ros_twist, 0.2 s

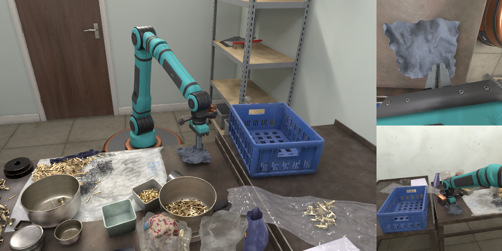R 655 250 806, 2 0 -100, -97 -25 -2, 6. Camera 1737 -24 1511, -86 18 -47, 20 98 1

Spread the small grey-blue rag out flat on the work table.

twist: {linear: {x: -0.006, y: 0.001, z: -0.086}, angular: {x: 0.03, y: -0.03, z: 0.03}}
gripper: {position: 0.008}
